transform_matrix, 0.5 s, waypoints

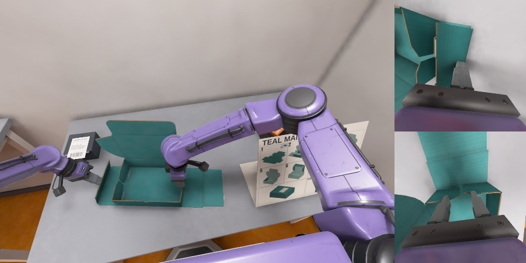R 395 9 90, 1 0 -100, -99 16 -1, 49. L 454 348 39, -8 -44 -89, 16 88 -45, 0. Base. Head -9 53. Camera 121 -11 740, 60 -9 -80, -16 -99 0
right matrix: -0.163 -0.987 0.006 0.395 -0.987 0.163 -0.002 0.009 0.001 -0.006 -1.000 0.090; gripper: 0.049
left matrix: -0.983 0.164 -0.083 0.454 0.184 0.879 -0.440 0.348 0.001 -0.448 -0.894 0.039; gripper: 0.000
base: 0.000 0.000 0.000
head: -0.157 0.924

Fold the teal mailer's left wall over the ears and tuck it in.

right matrix: -0.173 -0.985 0.001 0.396 -0.985 0.173 -0.003 0.008 0.003 -0.001 -1.000 0.083; gripper: 0.050
left matrix: -0.983 0.161 -0.086 0.454 0.183 0.856 -0.483 0.344 -0.004 -0.491 -0.871 0.054
base: 0.000 0.000 0.001
